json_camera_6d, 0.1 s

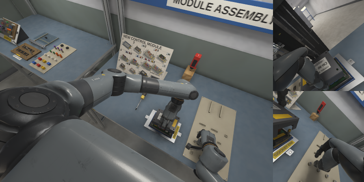R 353 274 680, 8 51 85, 51 -76 41, 1, tips 16 34 124, 25 59 125, 6 43 74, -13 40 67. L 167 163 708, 1 60 80, 52 -69 51, 87, tips 17 4 124, 29 -101 125, 6 -99 124, -17 -99 121. Base. Head 29 56. Camera 1650, 0 -56 -83
{"right": {"position": [0.353, 0.274, 0.680], "rotation": [-0.858, -0.401, 0.322, 0.507, -0.759, 0.408], "gripper": 0.001, "thumb": [0.016, 0.034, 0.124], "index": [0.025, 0.059, 0.125], "middle": [0.006, 0.043, 0.074], "ring": [-0.013, 0.040, 0.067]}, "left": {"position": [0.167, 0.163, 0.708], "rotation": [-0.856, -0.410, 0.313, 0.516, -0.690, 0.507], "gripper": 0.087, "thumb": [0.017, 0.004, 0.124], "index": [0.029, -0.101, 0.125], "middle": [0.006, -0.099, 0.124], "ring": [-0.017, -0.099, 0.121]}, "base": [0.000, 0.000, 0.000], "head": [0.505, 0.973]}

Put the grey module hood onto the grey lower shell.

{"right": {"position": [0.353, 0.274, 0.680], "rotation": [-0.858, -0.400, 0.322, 0.507, -0.759, 0.408], "gripper": 0.001, "thumb": [0.016, 0.034, 0.124], "index": [0.024, 0.058, 0.125], "middle": [0.006, 0.043, 0.074], "ring": [-0.013, 0.040, 0.066]}, "left": {"position": [0.167, 0.162, 0.708], "rotation": [-0.857, -0.432, 0.281, 0.515, -0.689, 0.510], "gripper": 0.073, "thumb": [0.018, -0.016, 0.126], "index": [0.028, -0.092, 0.127], "middle": [0.006, -0.090, 0.125], "ring": [-0.017, -0.095, 0.122]}, "base": [0.000, 0.000, 0.000], "head": [0.503, 0.972]}
